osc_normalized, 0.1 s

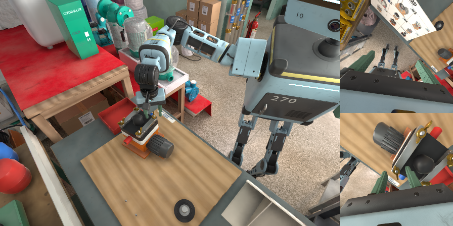R 312 -584 198, 0 1 -100, 44 -90 -1, 48. L 432 -20 479, 0 0 -100, 0 -100 0, 110. Base. Camera 781 -348 772, -64 -22 -74, -28 96 -3

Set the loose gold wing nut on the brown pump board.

[0.003, 0.002, -0.012, 0.000, 0.000, -0.007, 0.13, 0.000, 0.000, 0.000, 0.000, 0.000, 0.000, -1.00, 0.000, 0.000, 0.000]
